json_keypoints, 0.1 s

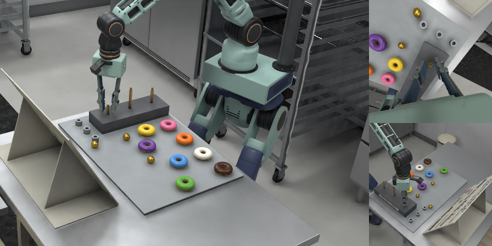R 550 -177 82, 0 0 -100, 42 -91 0, 26. Base. Camera 1871 941 1098, -72 -45 -52, -57 81 9
{"arm": {"points": [549.5, -177.0, 202.1, 540.2, -156.2, 82.0, 559.4, -197.6, 82.1]}, "base": [0.0, 0.0, 0.000]}

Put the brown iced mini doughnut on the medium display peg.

{"arm": {"points": [549.2, -177.9, 218.0, 539.8, -157.2, 98.0, 559.1, -198.6, 98.1]}, "base": [-0.1, 0.0, 0.000]}
